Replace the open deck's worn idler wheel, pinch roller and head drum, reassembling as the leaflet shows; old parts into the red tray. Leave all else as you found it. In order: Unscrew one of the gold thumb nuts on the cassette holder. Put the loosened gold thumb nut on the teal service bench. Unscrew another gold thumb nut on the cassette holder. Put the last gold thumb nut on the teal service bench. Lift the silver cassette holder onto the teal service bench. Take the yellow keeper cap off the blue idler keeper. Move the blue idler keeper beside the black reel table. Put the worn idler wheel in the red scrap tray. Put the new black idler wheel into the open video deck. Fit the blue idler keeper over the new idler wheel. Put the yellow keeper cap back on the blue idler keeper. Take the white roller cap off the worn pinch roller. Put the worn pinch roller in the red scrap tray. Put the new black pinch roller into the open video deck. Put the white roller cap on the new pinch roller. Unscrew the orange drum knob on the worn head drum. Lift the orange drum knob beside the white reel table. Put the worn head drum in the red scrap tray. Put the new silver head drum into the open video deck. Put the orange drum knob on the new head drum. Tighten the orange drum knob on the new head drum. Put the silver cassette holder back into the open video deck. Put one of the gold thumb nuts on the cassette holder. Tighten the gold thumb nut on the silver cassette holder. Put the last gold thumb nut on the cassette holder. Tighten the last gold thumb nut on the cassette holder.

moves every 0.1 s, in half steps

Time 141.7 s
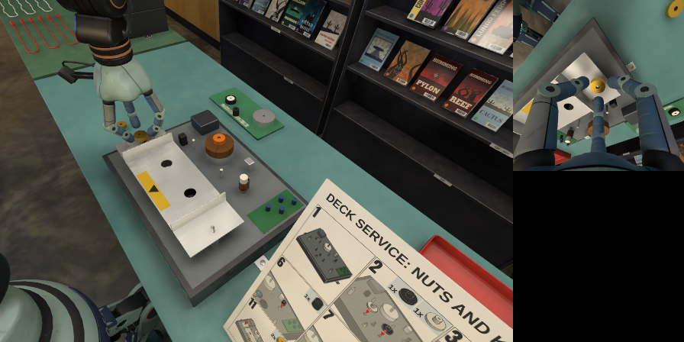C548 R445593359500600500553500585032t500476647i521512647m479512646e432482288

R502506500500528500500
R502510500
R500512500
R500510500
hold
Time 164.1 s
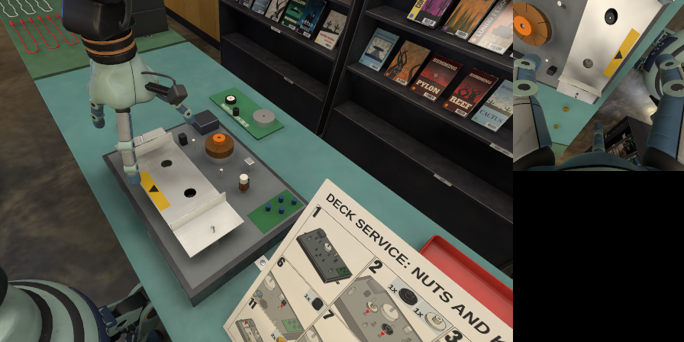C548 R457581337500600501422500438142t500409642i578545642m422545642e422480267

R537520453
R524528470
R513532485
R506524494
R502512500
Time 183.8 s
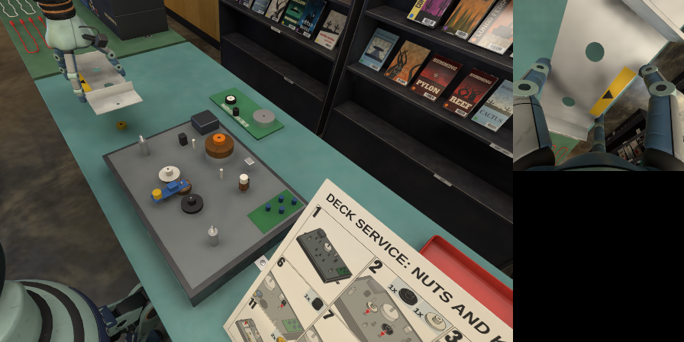C548 R400598406500600499422500437126t500421646i558535651m443534649e420500330

R500558500
R498554498
R498544498
R500538500
R502530500
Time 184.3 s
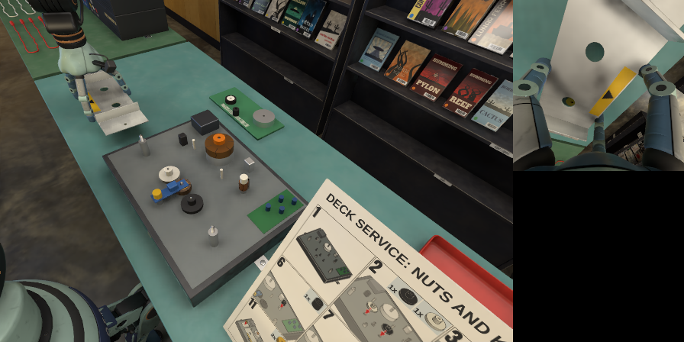C548 R400612407500600499422500437126t500421646i558535651m443534650e419504335

R502522500
R500514500
R500506500
hold
hold
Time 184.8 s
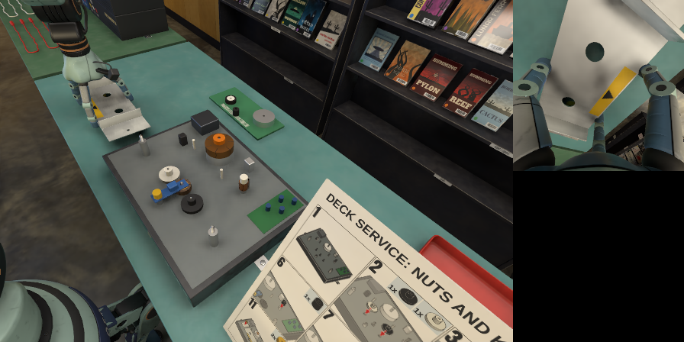C548 R400616407500600500422500437126t500421646i558535651m443534650e419505337

hold
R500500500
R498502500
R498504500
R500504500
R500504500
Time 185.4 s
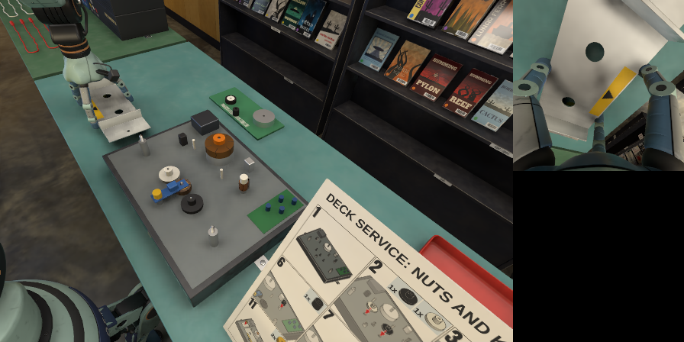C548 R400617407500600500422500437126t500421646i558535651m443534650e419505337

R500504500
R500504500
R500504500
R500504500
R500504500
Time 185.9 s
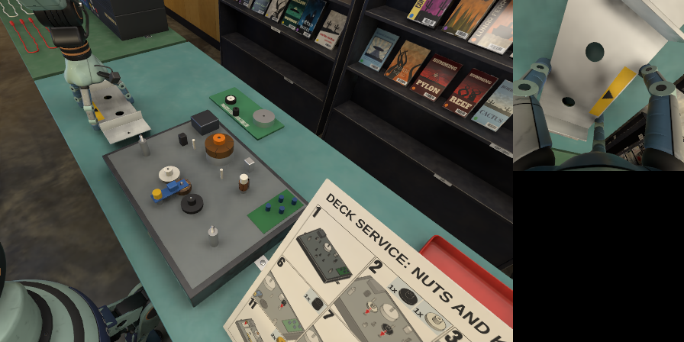C548 R400618407500600500422500437126t500421646i558535651m443534650e419506338

R500504498
R500504498
R500504500
R500506500
hold
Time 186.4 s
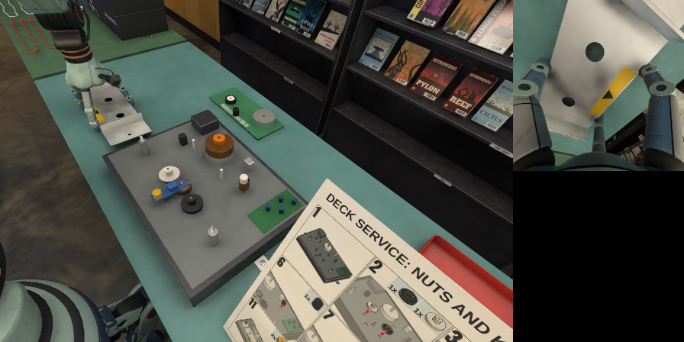C548 R400619407500600499422500437126t500421646i558535651m443534650e419507338

R500498500
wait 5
Rt500525505i498487501m506484501
R500500500t500512503i499495501m503494501
Rt500499500i501500500m499500500
Rt500498500i502501500m498501500
Rt500501500i500499500m499499500
Rt500500501i502500500m498500500
Rt500497500i505502499m495502501
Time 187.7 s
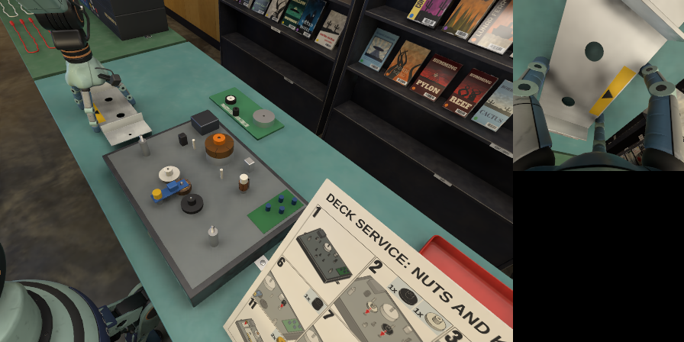C548 R400619407500600500422500437130t500418646i559536650m442536649e419507338

Ri512505496m489504499
Rt500499500i515507493m488504497
Rt500502500i510504495m493502497
Rt500501500i503501498m496502497
Rt500495496i505502497m493504495
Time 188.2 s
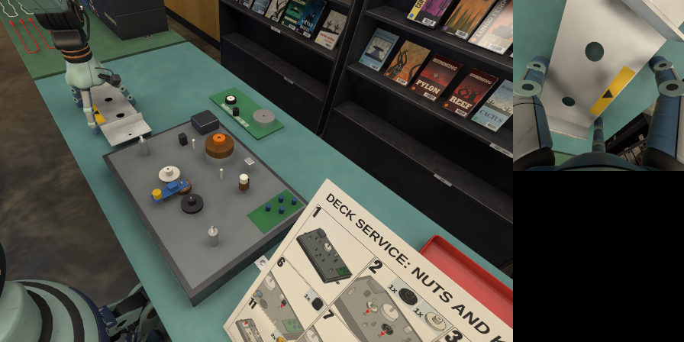C548 R400619407500600500422500437142t500417646i573542645m430540647e419507338

Rt500494497m493504496
hold
hold
hold
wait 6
R500492498
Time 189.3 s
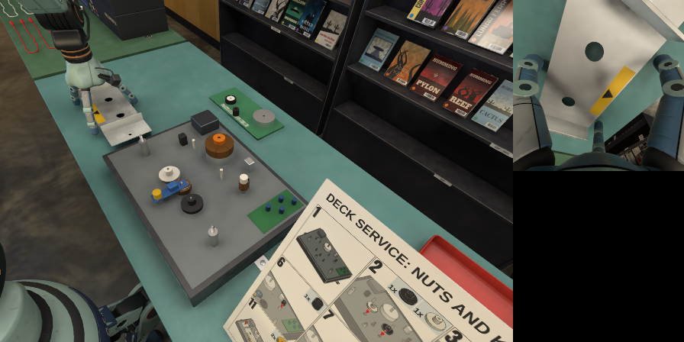C548 R400619407500600500422500437142t500411643i577544643m424544643e419507338

R498480498
R498468500
R500462502
R502470502
R502484500
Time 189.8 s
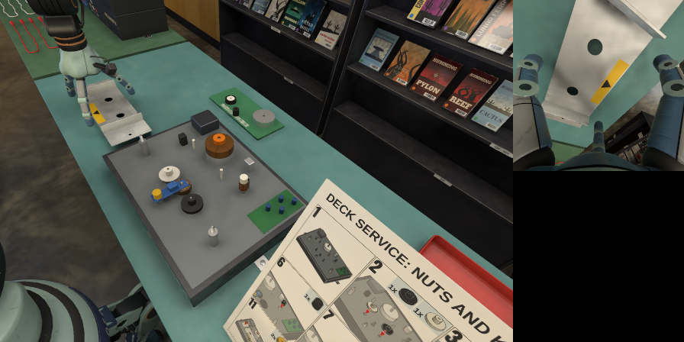C548 R400612407500600500422500437142t500411643i577544642m424544643e419504335

R502484500500506500500
R502478500500512500500
R502472500500516500500
R500468500500518500500
R500462500500520500500
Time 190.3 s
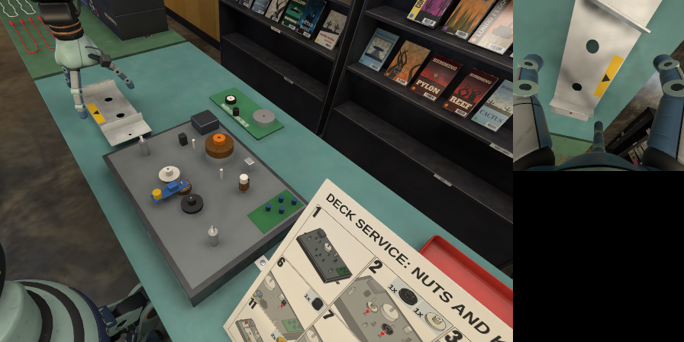C548 R400605407500600500416500446142t500411643i577544642m424544643e420501333

R502456498500522500500t500503501i498499502m502499501
R502452498500524500500t500507503i497498502m506496503
R502456496498524500500i497499502m505497503
R505458492498524500500i496498502
R509460487500526500500i497498502m502499501
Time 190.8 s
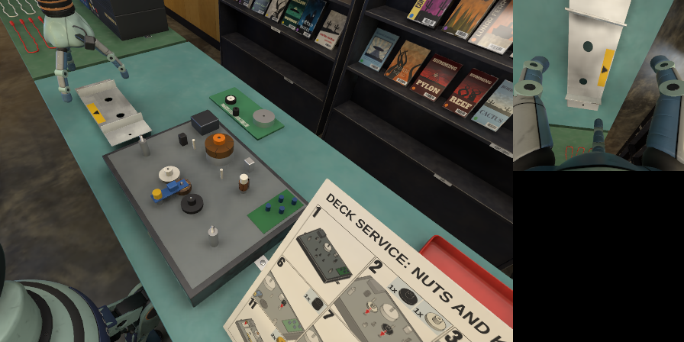C548 R401593405500600499406500466142t500417646i574543645m428542646e421498328

R513460481500528500500t500501501i497498502m503498501
R518468475500528500500t500507501i492496502m505497501
R522474470500530500500t500505501i492496501m505497501
R524480466498532500500t500509500i491495500m509495500
R526486464498532500500i497498500m503498500
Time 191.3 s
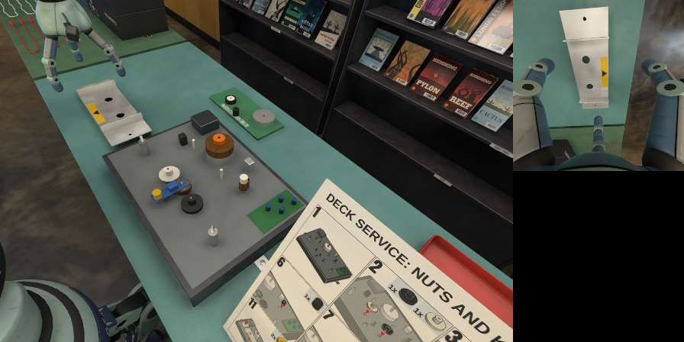C548 R406585398500600500400500494133t500424647i564537647m435537647e424492319

R528492466500532500500t500507499i497498499m507496499
R528496466500532500500t500507500i496498500m503498500
R528498464498534500500t500508500i491495500m508496500
R528498464498536500500t500507500i496497500m504498500
R526500464500534500500t500507500i492495500m508495500
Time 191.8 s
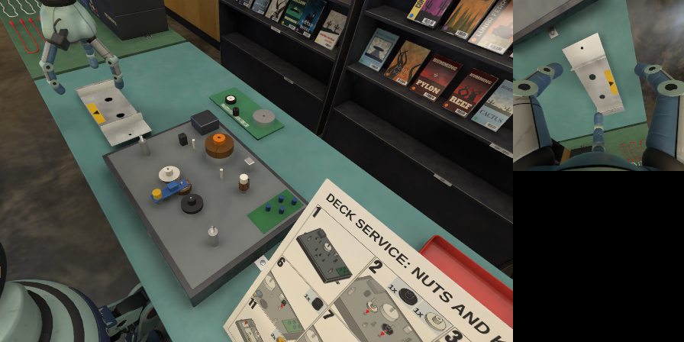C548 R413584388499600500403499526113t500436647i556532647m444532647e428488310

R526500464500534498500t500506500i496498500m503498500
R526500464500536498500t500506500i491495500m508495500
R526500466500536500500t500506500i496498500m504498500
R530500464498536500500t500506500i492495500m508495500
R532500462498538500500t500506500i496497500m504498500
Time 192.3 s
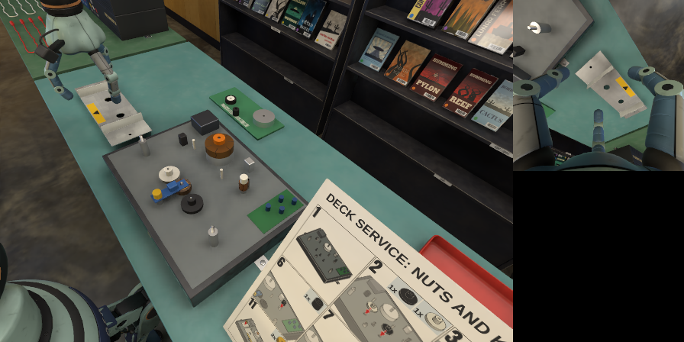C548 R421584379500600500418500557094t500446647i548528647m452528647e430484300

R532500462500538500500t500506500i491495500m508495500
R528498462500536500500t500506500i496498500m504498500
R528498462498538500500t500508500i496498500m508495500
R528500462498538500500t500504500i496497500m504498500
R529502460500538500500t500509500i491495500m509495500
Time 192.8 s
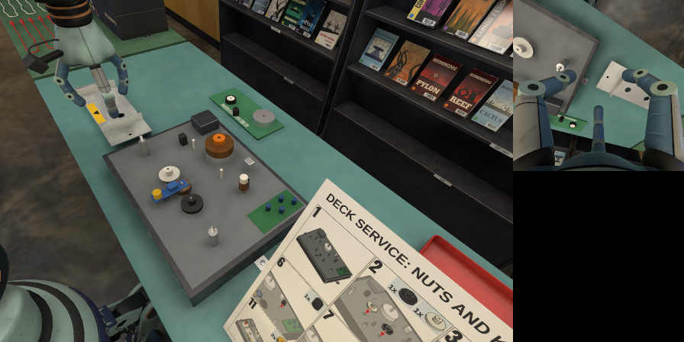C548 R429584368499600500443500582075t500456647i540523647m461522647e432482290

R528502462500536500500t500505500i495497500m505497500
R528502464498536498500t500510500i492495500m509495500
R528502464498538498500t500505500i495497500m505497500
R526500464500536500500t500505500i491495500m505497500
R526500464500536500500t500505500i495497500m505497500
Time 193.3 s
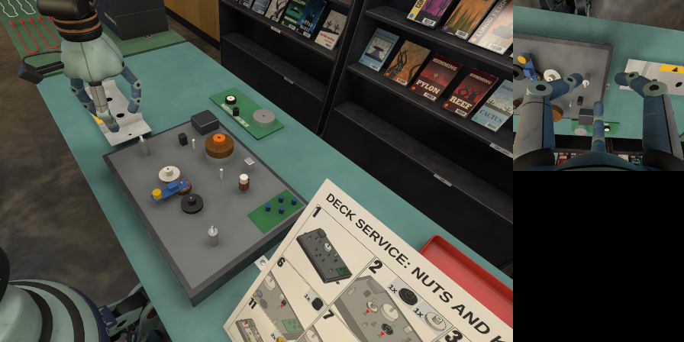C548 R436584358499600500475499597054t500465647i530517647m470517647e431481281

R526500462500536500500t500510500i491495500m505497500
R526498462498536500500t500505500i495497500m505497500
R528498462498536498500t500506500i495497500m505497500
R528498462500534498500t500504500i496498500m505497500
R528498462500534500500t500504499i496498498m504498498
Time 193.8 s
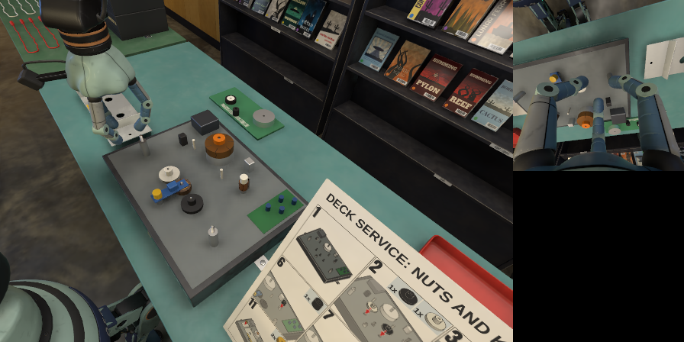C548 R443584347500600501509500600035t500475647i522512647m477513647e428480272

R528500464500532500500t500509497i488494495m511494495
R528500466498532500500t500501500i499500500m502499500
R528500464498532500500
R528500464500530498500
R528500464500530498500m498501501
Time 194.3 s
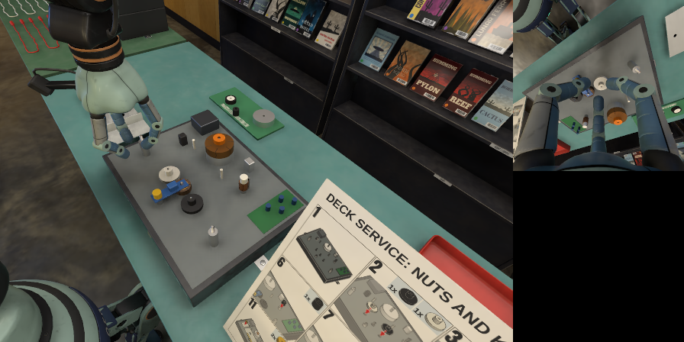C548 R451584338499600501538500593028t500478646i519511646m481511646e423480266

R528500466500528500500
R528506466498526500500
R526514466498526498500
R522522472500526498500
R518530477500524500500
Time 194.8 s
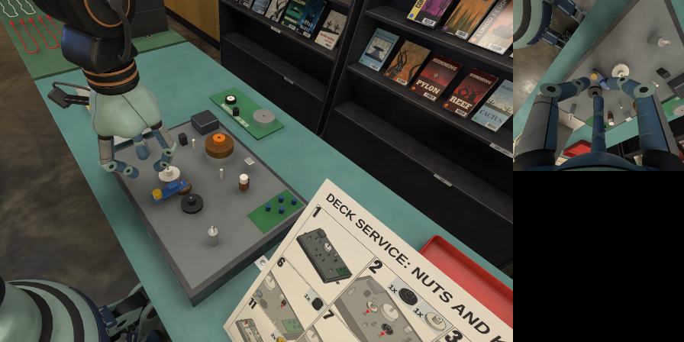C548 R458587329499600501560500580029t500477647i519512646m480511647e418480265

R513532485500522500500
R505532492498522498500
R502526496498520498500
R500522498500518500500
R500514500502514500500
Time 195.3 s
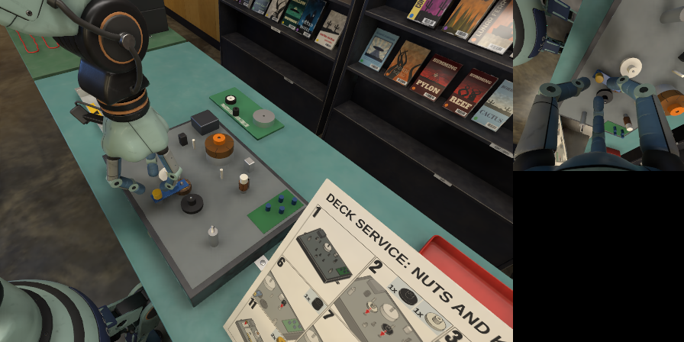C548 R460594326500600500575500566029t500477647i519512646m480511647e420479269

R500508500500508500500
hold
hold
hold
R500502500t500503499i497498499m504498499
R500506500t500507497i492495496m509495496
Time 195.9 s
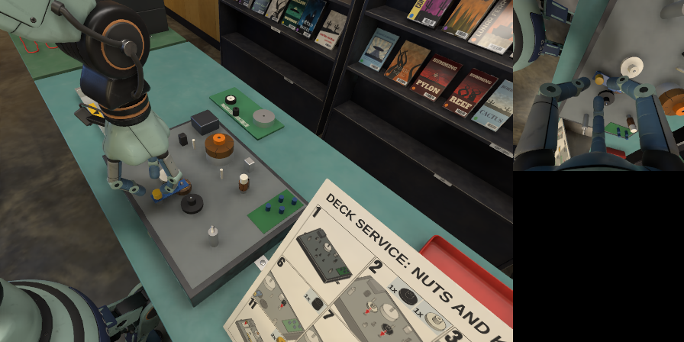C548 R460596326500600500577500564029t500478646i519511646m481511647e421479270

R500510502t500503499i496497498m504497498
R500512502t500498501i502501501m498501501
R500512502
R500512502
R500510502
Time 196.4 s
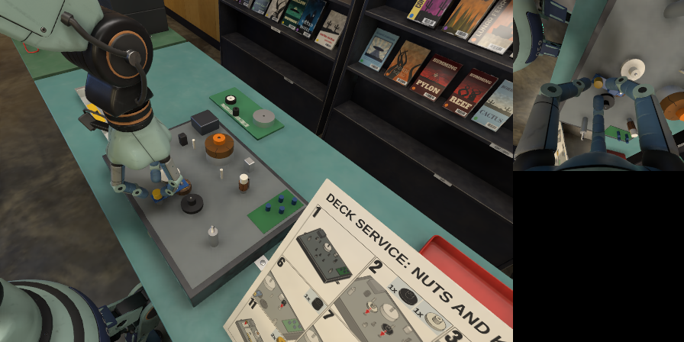C548 R460599327500600500577500564026t500479646i518510646m482510646e422479272

R500510500
R500508500
R500506500
R500506500
R500506500
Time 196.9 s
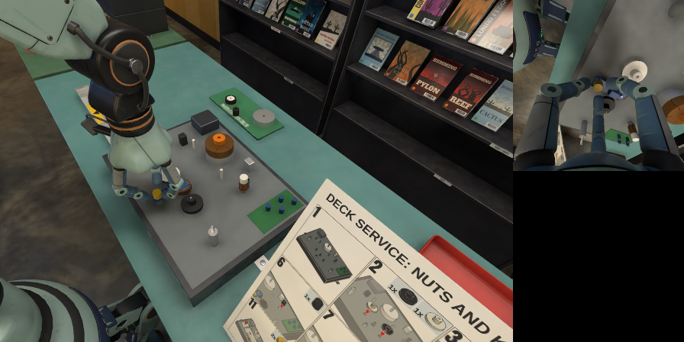C548 R460601327500600500577500564027t500478646i518511646m482510647e424479274

R500504500
R500504500
R500504500
R500506500
R500506500
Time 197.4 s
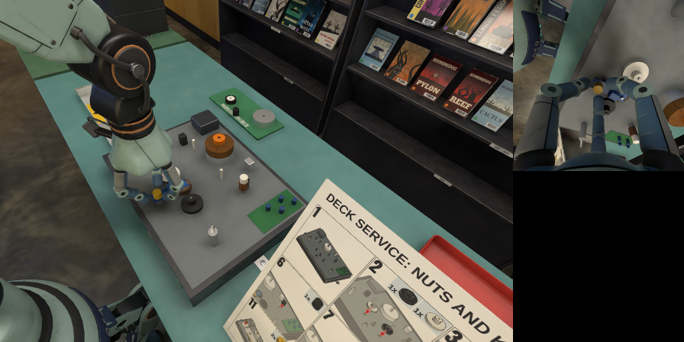C548 R460602327500600500577500564027t500478646i518511646m482510647e424480275

R500506500
hold
hold
hold
R500496500
Rt500505500i496498500m504498500
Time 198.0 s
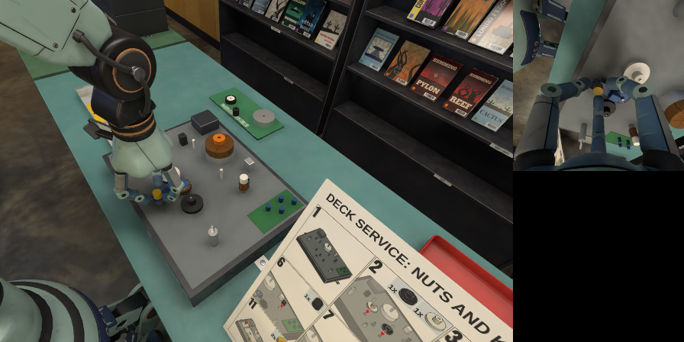C548 R460603327500600500577500564027t500478646i518511646m482510647e425480275

R500498500
Rt500505500i496498500m504497500
Rt500505500i496498500m504497500
Rt500505500i496498500m504497500
Rt500503500i496498500m505498500
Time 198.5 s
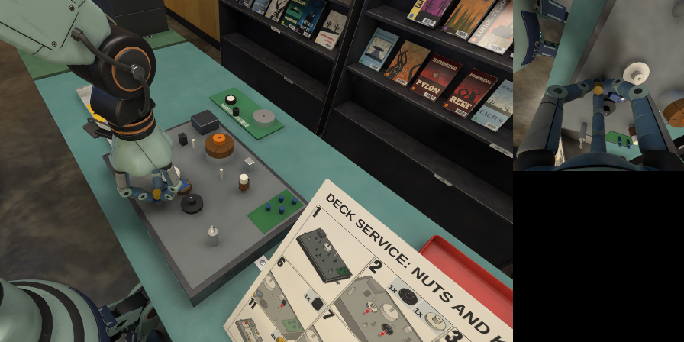C548 R460602327500600500577500564014t500485647i513508647m487507647e424480275

Rt500499500i496497500m501500500
Rt500505497i495497497m506497496
Rt500514493i485491491m516491490
Rt500520489i478487484m523486484
Rt500516492i483490488m519489488
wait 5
R500496500
R500494500
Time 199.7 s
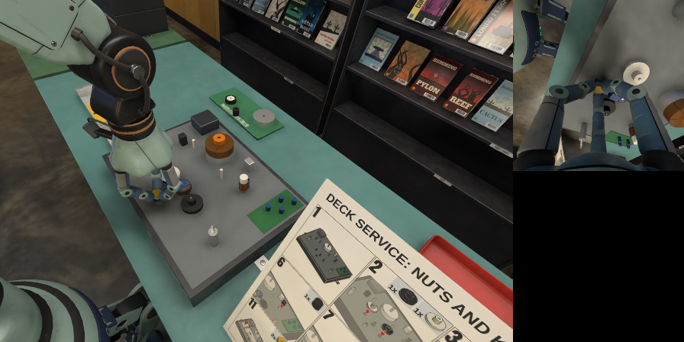C548 R460602327500600500577500564010t500487646i511506646m489506646e424480275

R500494500t500516492i481490488m519488487
R500492502t500518490i479488486m521487485
Rt500519490i478487485m523486484
hold
R500500500t500519489i478486484m524488484
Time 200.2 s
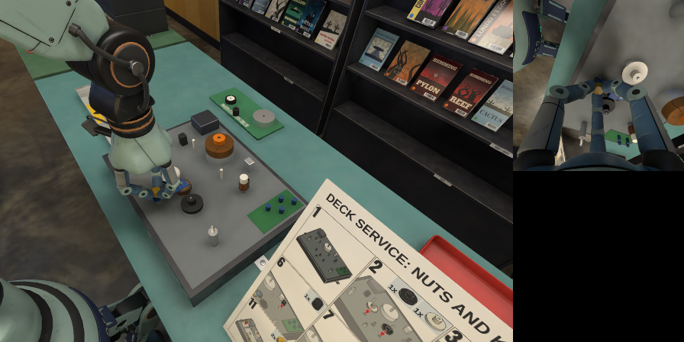C548 R460601327500600500577500564009t500487646i510507646m488504646e424480274

Rt500520489
Rt500520488i478485483m525489483
Ri477484482
Rt500520488m525488482
hold
